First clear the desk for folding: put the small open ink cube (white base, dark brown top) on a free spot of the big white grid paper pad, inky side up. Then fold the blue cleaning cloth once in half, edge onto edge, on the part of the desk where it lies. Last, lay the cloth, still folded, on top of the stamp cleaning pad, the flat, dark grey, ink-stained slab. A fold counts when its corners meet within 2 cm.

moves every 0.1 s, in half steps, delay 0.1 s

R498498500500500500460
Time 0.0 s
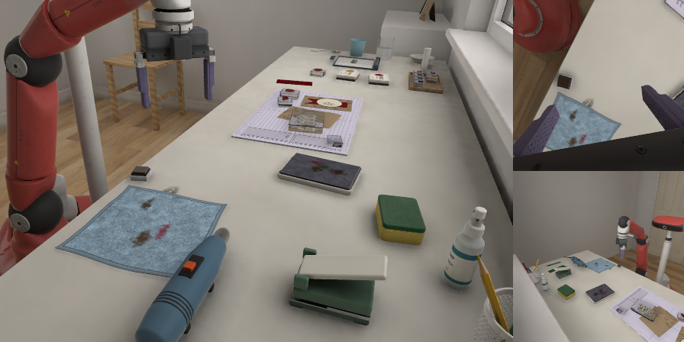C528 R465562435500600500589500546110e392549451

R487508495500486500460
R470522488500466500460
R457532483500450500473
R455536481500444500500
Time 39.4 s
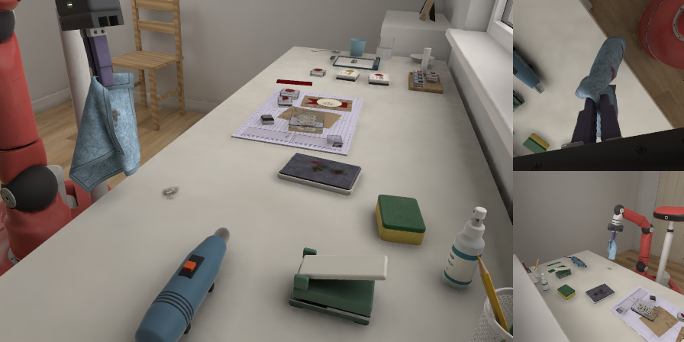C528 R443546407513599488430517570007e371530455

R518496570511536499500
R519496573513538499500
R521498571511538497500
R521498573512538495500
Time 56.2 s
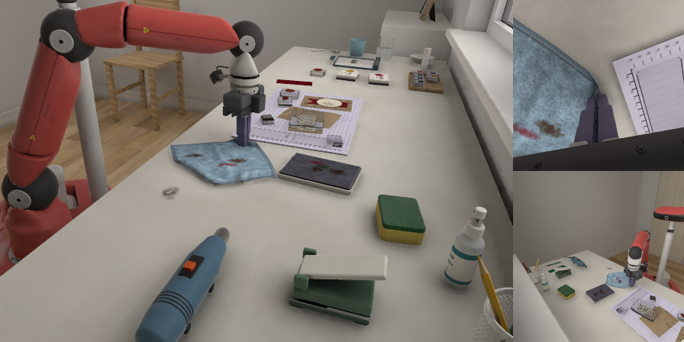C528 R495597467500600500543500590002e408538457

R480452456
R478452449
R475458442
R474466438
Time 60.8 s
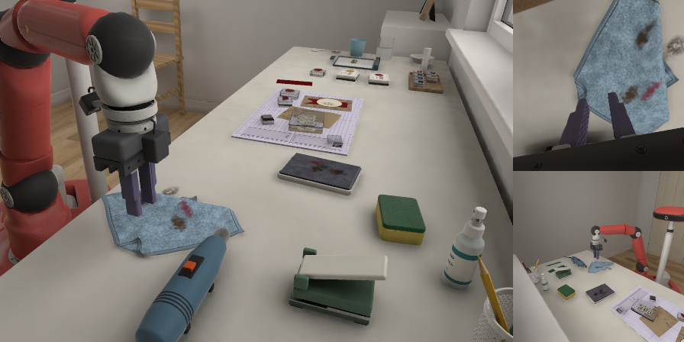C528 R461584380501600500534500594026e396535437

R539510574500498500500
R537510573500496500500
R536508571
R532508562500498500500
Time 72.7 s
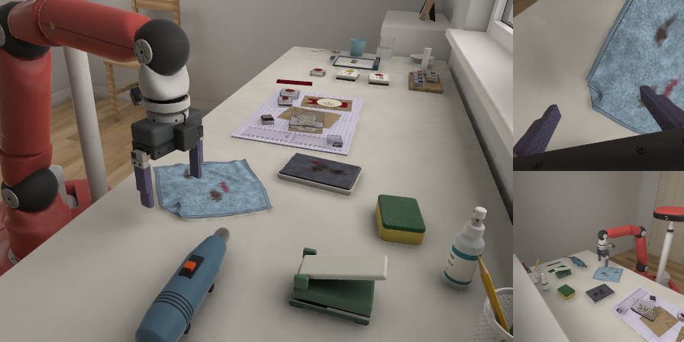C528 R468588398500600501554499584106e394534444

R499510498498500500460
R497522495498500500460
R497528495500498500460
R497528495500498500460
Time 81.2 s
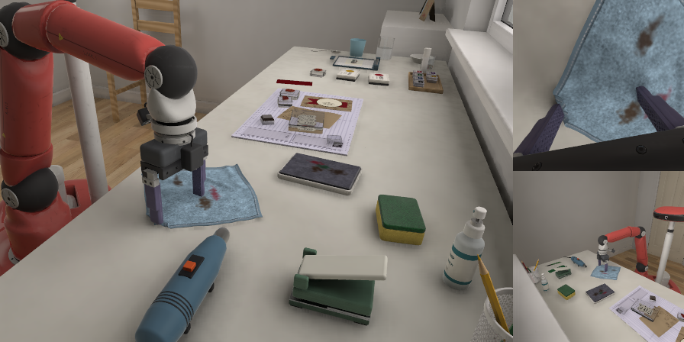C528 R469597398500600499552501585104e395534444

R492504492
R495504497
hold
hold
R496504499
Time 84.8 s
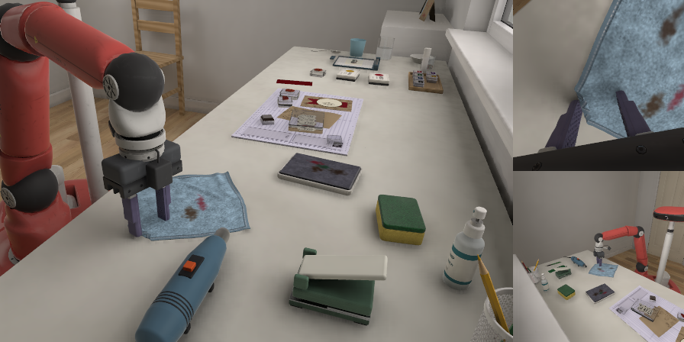C528 R460597385500600500560500580047e393534441

hold
hold
R496478499
R494458499502492500500
R490464491500456500500
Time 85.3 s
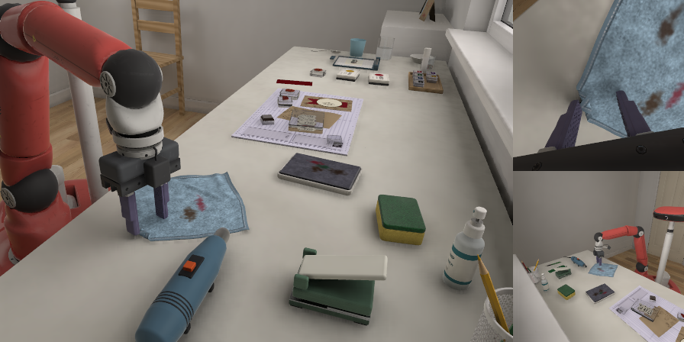C528 R460595384500600500559500581047e393534441

R485488484500416500500
R483500479500396500500
R483502477500392500500e503502495
R483502479500390500500
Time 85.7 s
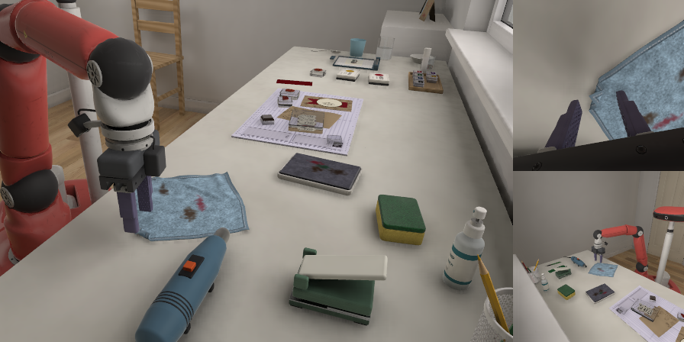C528 R457592380500600500503500600047e393534439

R484504480500390500500
R481506477500392500500
R484506480500398500500
R488504489500436500500
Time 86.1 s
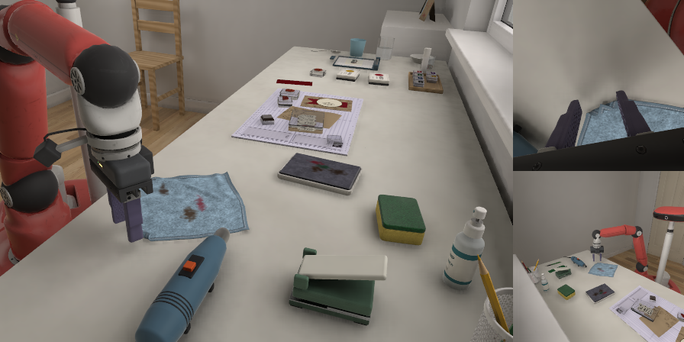C528 R454593376500600500430500572047e393534438

R495500497500476500500
hold
hold
R501508502500500500475
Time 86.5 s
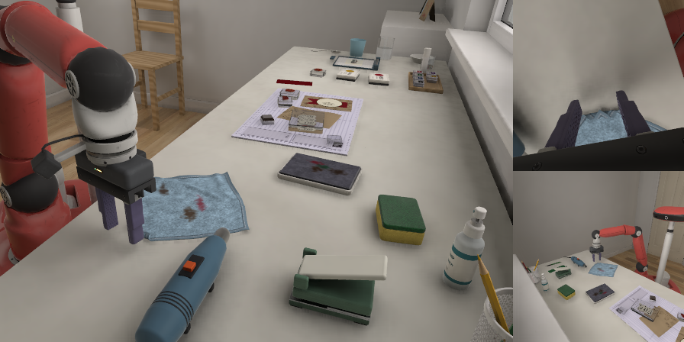C528 R453594375499600500418499557047e392535437

R505516505
R508516510
R507510512
R507504512
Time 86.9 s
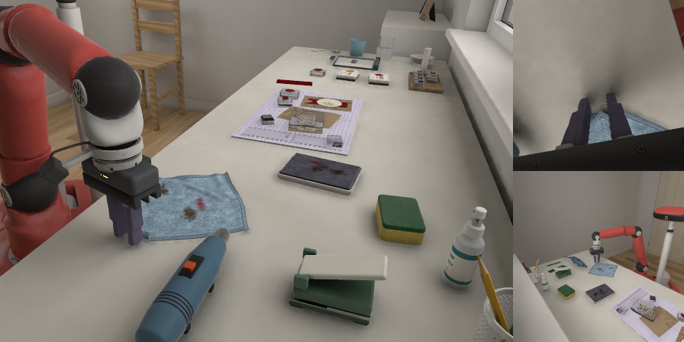C528 R455597376499600500418499557022e393535437

R505500512
R502498507
hold
hold
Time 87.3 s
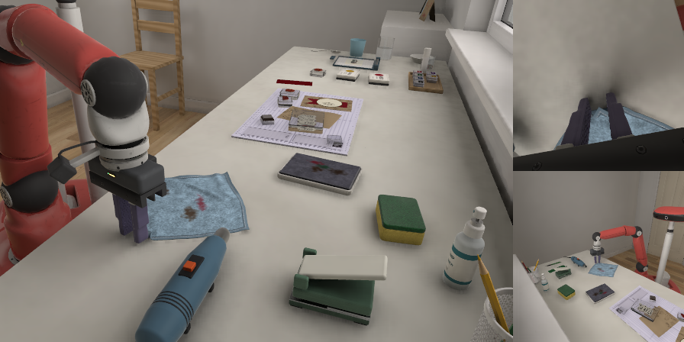C528 R456597378499600500418499557022e393535437

hold
R498500501500500498490
R498500501500500498490
R498498501500500500492
R500498500498500500494
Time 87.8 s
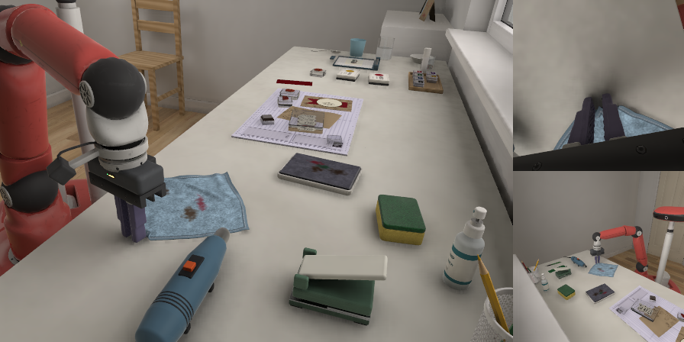C528 R456597378500600501418500557012e393535437

hold
R498498501500500500495
hold
hold
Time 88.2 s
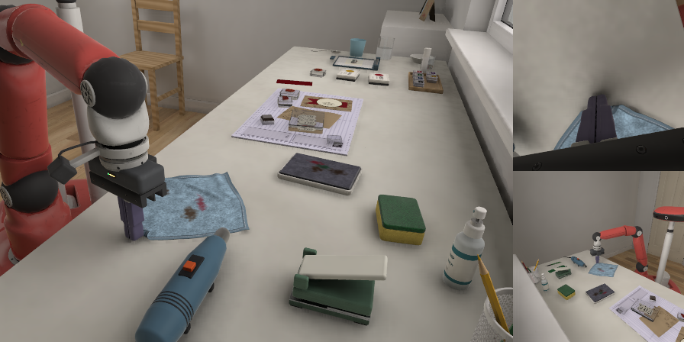C528 R456597378500600500418500557000e393535438

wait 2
R495486495
R491476487
R486478482
R486486480
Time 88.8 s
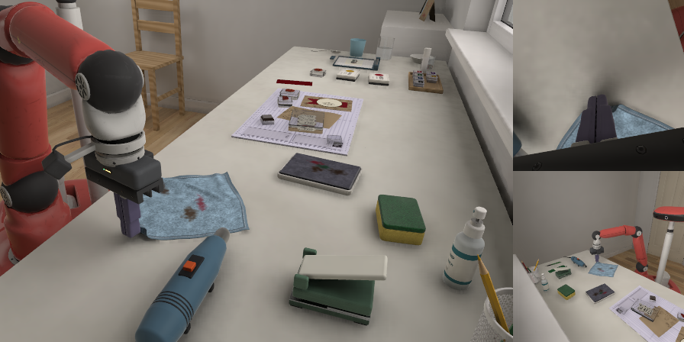C528 R455594376500600500418500557000e393535437

R491492485
hold
R498498501
hold
hold
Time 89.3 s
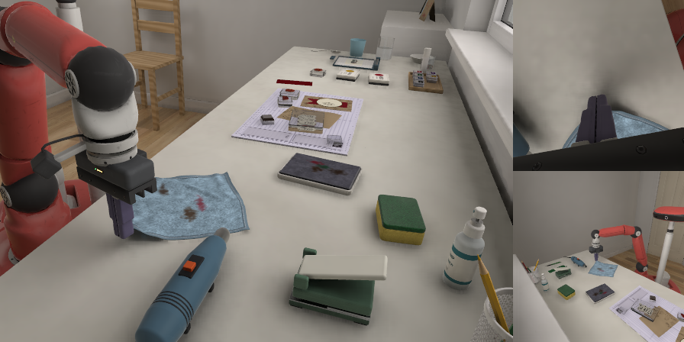C528 R454593373500600500418500557000e393535436

hold
R494502492
R491506485
R490510483
R492510484
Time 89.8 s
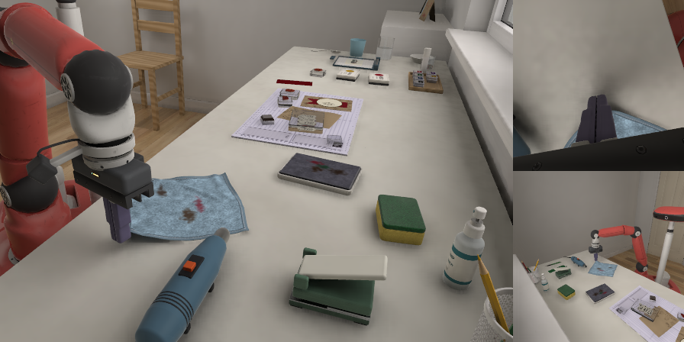C528 R453594371500600500417500557000e393535435

R491512485
R495514488
R495510495
hold
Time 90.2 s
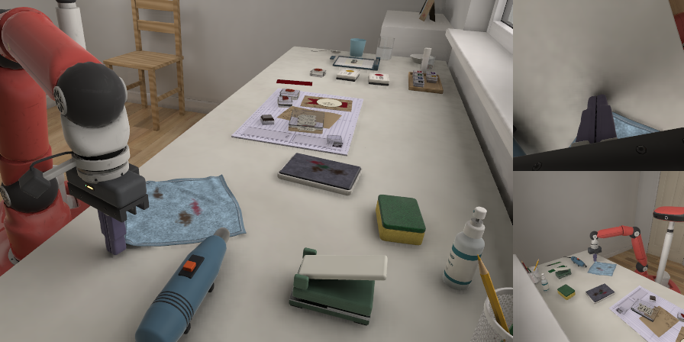C528 R452597369500600500418500557000e394536434

hold
hold
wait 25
R498498500500500500540
R498498500500500500540
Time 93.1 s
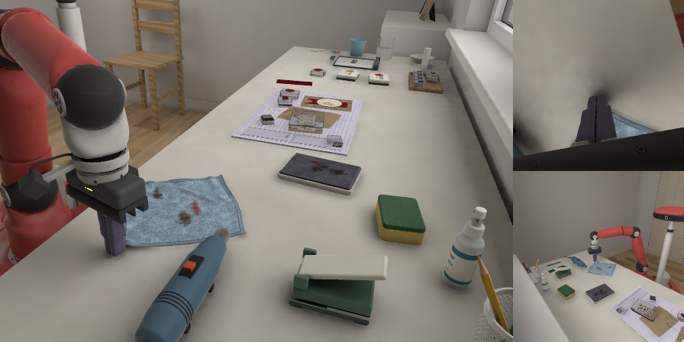C528 R452597369500600500418500557000e394536434

R498498500500500500538
hold
hold
hold
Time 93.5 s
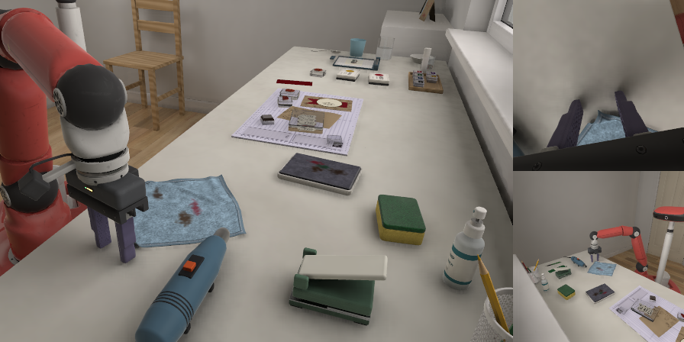C528 R452597368500600500418499557044e394536434

R500486502
R500464502
R494450515
R489448534500498500500
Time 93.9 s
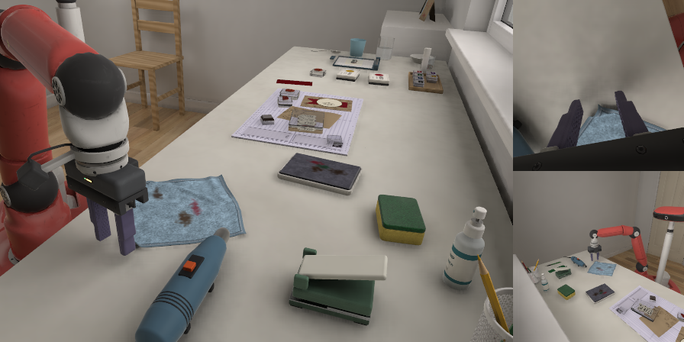C528 R452593369500600500418500557044e394536434

R486460563500496500500
R483480584500494500500
R479494600500494500500
R479500602500494500500
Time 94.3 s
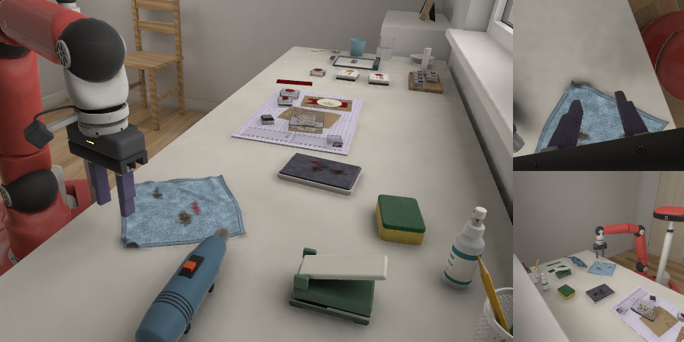C528 R449586383500600500416500554044e387533441

R479500602500494500500
R479498600502494500500
R481498594502494500500
R484498581500494500500
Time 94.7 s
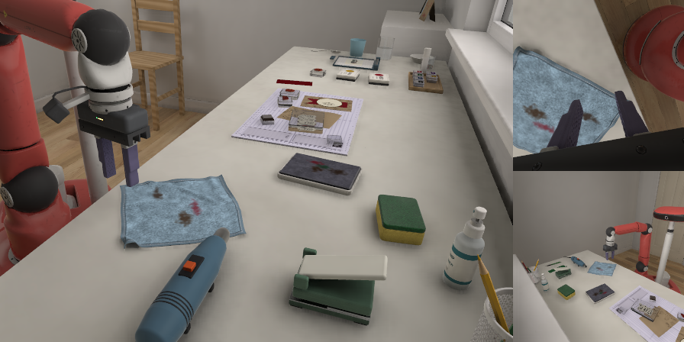C528 R444586405500600500413500550044e374530453

R488498555
R494498525
hold
hold
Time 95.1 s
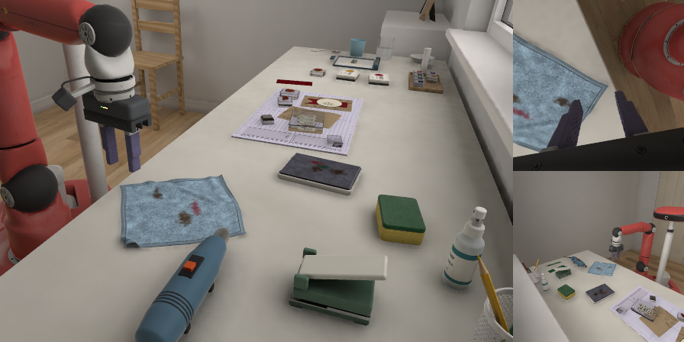C528 R443586414500600499413500548044e367530458

R498514500
R499530498
R499538498
R496538499
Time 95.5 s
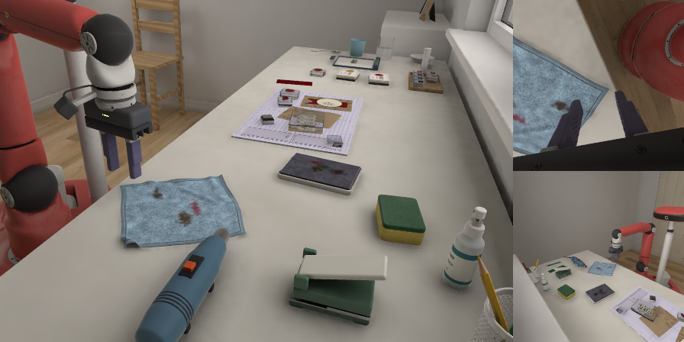C528 R443591414499600500412500548044e368530458

R496534499
R498528500
R500516500
hold
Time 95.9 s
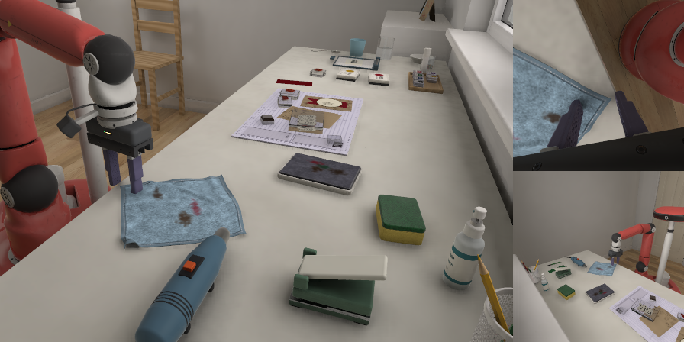C528 R443597414500600500412500548044e368530458

hold
R498502500502500500460
R498502500502500500460
R498502501500500500461
hold
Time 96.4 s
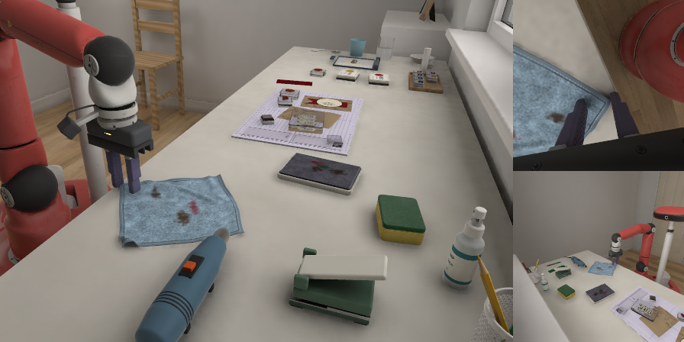C528 R443597414500600500412500548024e368530458

hold
hold
R499494498502504500500
R500452490500526500500
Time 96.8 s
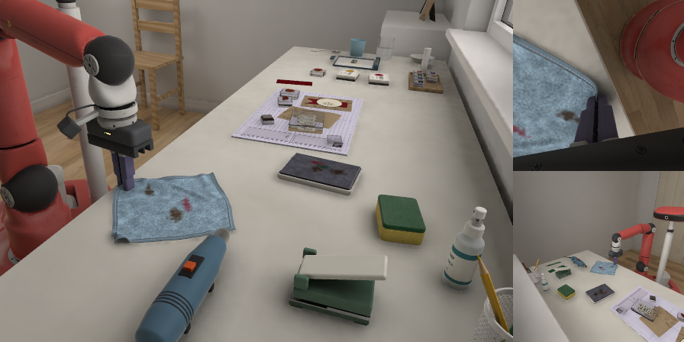C528 R443597414500600500413500548002e368530458

R506406475500552500500
R514382444500578500500
R523390409500598500500
R529440369500608500500
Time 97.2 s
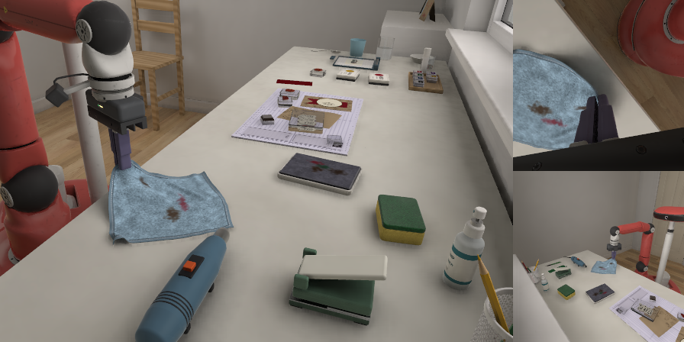C528 R444581408500600500434500575002e372530455

R530500347500610500500
R521562357500608500500
R507596388498600500500
R495594431498578500500
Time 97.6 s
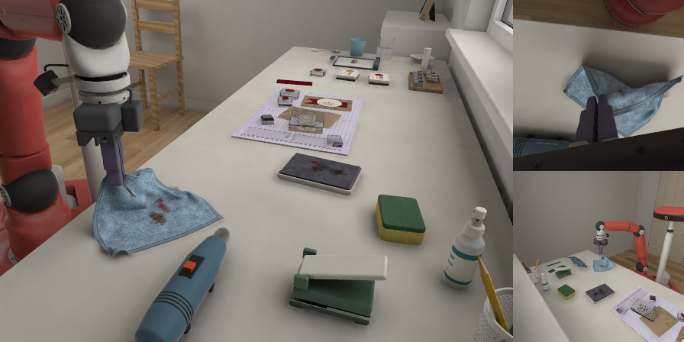C528 R451579379500600501507499600002e389533439

R489574460498554500500e517506488
R492540484498528500500
R497514495
hold
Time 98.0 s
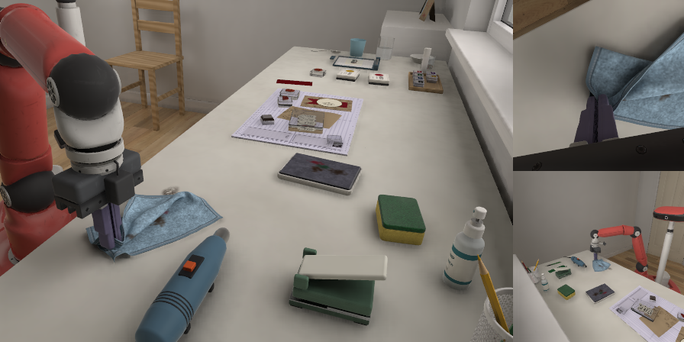C528 R450595369500600500547500588002e393535435

R498498500500502498500
hold
hold
hold
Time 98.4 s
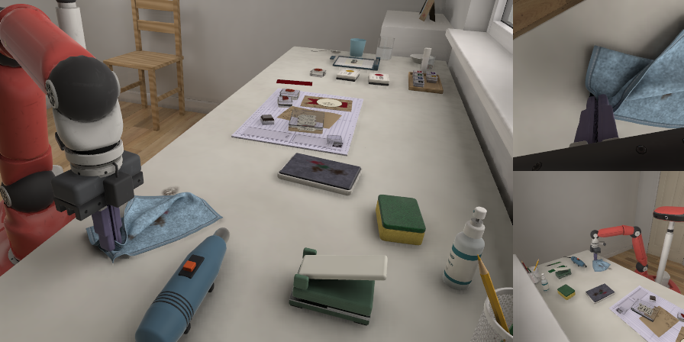C528 R450595369500600500548499587002e393535435

hold
R498500501500500500528
hold
hold
hold
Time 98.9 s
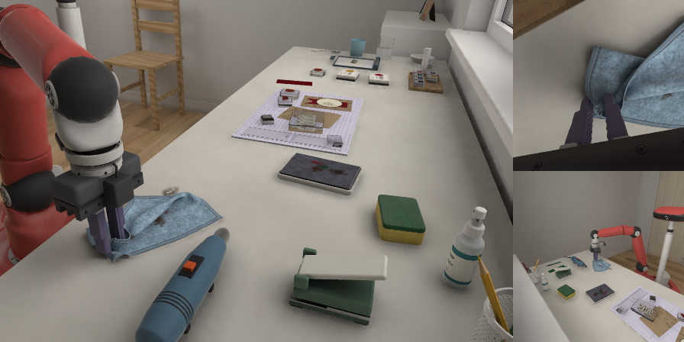C528 R450595369500600500548499587024e393535435

R498498500500496500500
R497500495500480500500
R497504489500462500500
R497506479500458500500
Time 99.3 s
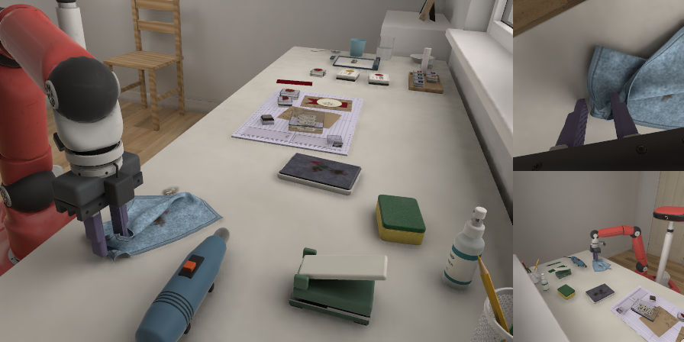C528 R450595369500600500543500590030e393535435

R499504471500460500500
R499500465500464500500
R497498462498468500500
R497502464498476500500
